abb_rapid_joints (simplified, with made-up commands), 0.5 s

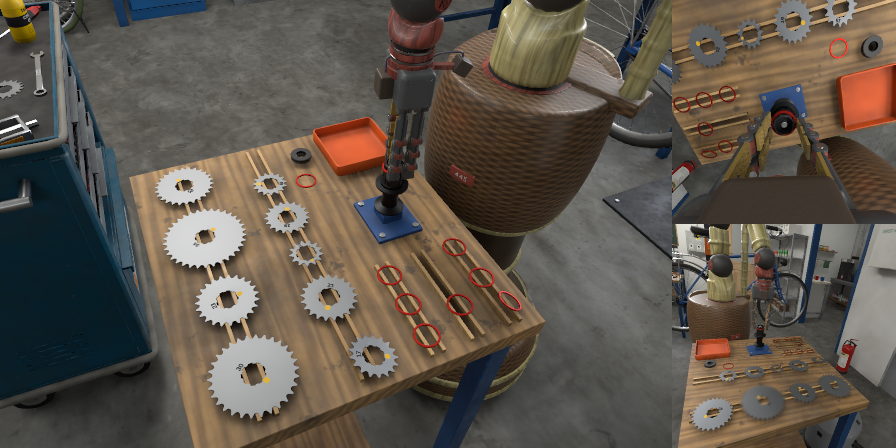R joints 1 -3 35 115 0 34 32, 438 -6 140, 0 0 -100, -54 -84 0, 40. Torso joints 255. Base. Camera 1000 391 668, -51 -48 -71, -71 71 3
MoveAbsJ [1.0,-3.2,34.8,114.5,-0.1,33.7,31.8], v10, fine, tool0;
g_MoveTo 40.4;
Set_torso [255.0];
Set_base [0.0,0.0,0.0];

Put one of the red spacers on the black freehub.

MoveAbsJ [1.0,-1.9,35.8,114.1,-0.1,31.9,31.9], v30, fine, tool0;
g_MoveTo 34.6;
Set_base [0.2,0.2,0.0];
